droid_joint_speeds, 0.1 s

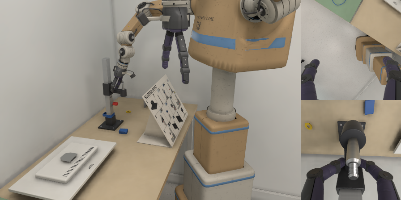R joints 83 53 -122 93 -45 -27 70, 424 -449 992, 31 -20 -93, 55 84 0, 19, tips 0 -17 145, 0 18 146. L joints -26 146 27 114 -55 38 -117, 351 347 1290, 0 0 -100, 0 -100 0, 126, tips 0 75 146, 0 -74 147. Torso joints 727. Base. Camera 558 925 1447, -23 -91 -36, -97 25 -3

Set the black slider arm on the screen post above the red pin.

[-0.26, -0.12, -0.02, -0.26, 0.28, 0.01, -0.12, 0.97, 0.000, 0.000, 0.000, 0.000, 0.000, 0.000, 0.00, 0.00, 0.00, 0.00, 0.00, 0.00, 0.00, 0.00, 0.000, 0.000, 0.000, 0.000, 0.000, 0.000, 0.000, 0.000, 0.000, 0.00]
